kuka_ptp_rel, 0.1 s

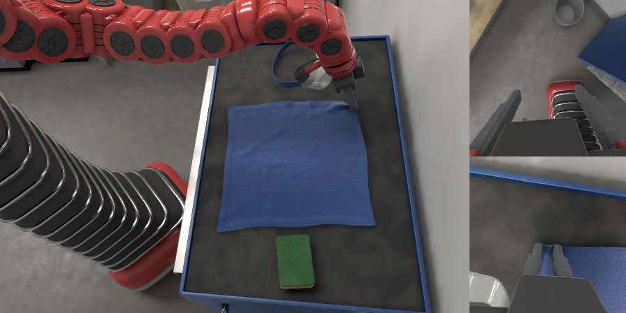R joints -4 21 27 8 21 -29 1, 634 -539 17, 23 -22 -95, -67 -75 0, 15. L joints 50 36 -31 4 18 -39 20, 654 170 211, 0 0 -100, 0 -100 0, 80. Torso joints 790. Camera 173 -816 719, 20 45 -87, 76 -63 -15

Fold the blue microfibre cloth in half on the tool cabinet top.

R: PTP_REL {A1 0.11, A2 -0.03, A3 0.05, A4 0.01, A5 0.12, A6 0.02, A7 -0.16}
R: GRIP(7.1)
